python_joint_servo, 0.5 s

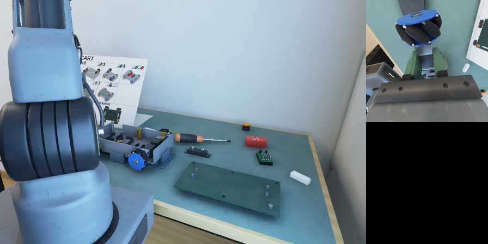R joints -38 28 95 0 56 -47, 439 294 130, 0 0 -100, 100 -10 0, 26. Torso joints 511. Base. Camera -190 -256 362, 91 23 -35, 26 -97 3
arm.servo_j([-0.659, 0.491, 1.667, 0.000, 0.985, -0.812])
arm.gripper.move(0.026)
torso.move(0.511)
base.move(0.000, 0.000, 0.000)

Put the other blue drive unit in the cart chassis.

arm.servo_j([-0.575, 0.416, 1.785, 0.000, 0.940, -0.385])
arm.gripper.move(0.000)
